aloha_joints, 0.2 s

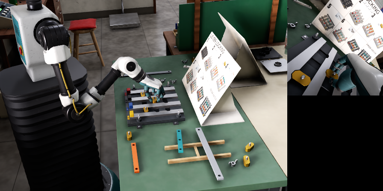R joints 0 8 127 -9 -89 20, 407 -301 36, 1 -6 -100, 94 -35 4, 15, tips 15 31 124, 23 61 125, 7 61 126, -10 43 56, -22 42 51. Torso joints 327. Base. Camera -268 -1505 877, 39 77 -51, 87 -48 -5
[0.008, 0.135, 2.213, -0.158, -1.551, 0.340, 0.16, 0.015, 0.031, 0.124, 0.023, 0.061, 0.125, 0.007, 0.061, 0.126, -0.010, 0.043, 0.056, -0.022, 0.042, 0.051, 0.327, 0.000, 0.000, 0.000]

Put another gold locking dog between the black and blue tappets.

[-0.023, 0.187, 2.221, -0.093, -1.522, 0.403, 0.00, 0.017, 0.047, 0.119, 0.022, 0.053, 0.123, 0.006, 0.054, 0.122, -0.010, 0.044, 0.056, -0.021, 0.041, 0.051, 0.327, 0.000, 0.000, 0.000]
